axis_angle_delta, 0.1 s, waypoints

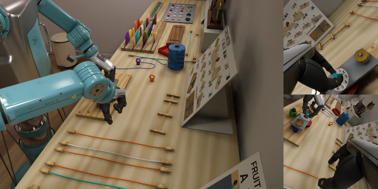R 389 -340 152, 0 0 -100, 62 79 0, 25, tips 15 19 124, 15 75 125, 7 43 74. L 376 -57 87, 0 0 -100, -92 39 0, 5, tips 16 -32 125, 16 -59 125, 7 -45 62. Base. Camera 376 -909 643, 14 79 -59, 98 -18 -1

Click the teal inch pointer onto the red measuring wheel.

right position: 0.0 0.0 0.0; rotation: 0.37 -0.12 0.92 0.4; gripper: 2.5; thumb: 0.0 0.0 0.0; index: 0.0 -0.1 0.0; middle: 0.0 0.0 0.0
left position: 0.1 0.1 0.1; rotation: -0.15 -0.28 -0.95 0.7; gripper: 0.0; thumb: 0.1 -1.2 -0.3; index: 0.2 1.1 -0.3; middle: 0.0 0.0 0.0
base: -0.1 0.0 0.0
